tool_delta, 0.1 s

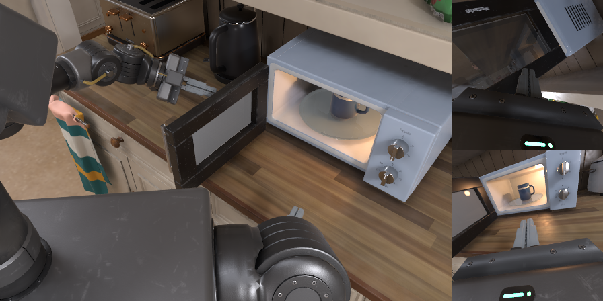R 126 681 502, 47 2 88, 88 1 -47, 1. L -57 566 788, 92 39 -3, 31 -68 66, 2. Camera 777, -2 70 72, 100 3 0

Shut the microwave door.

R500499499500500500504 L481495524495502499504
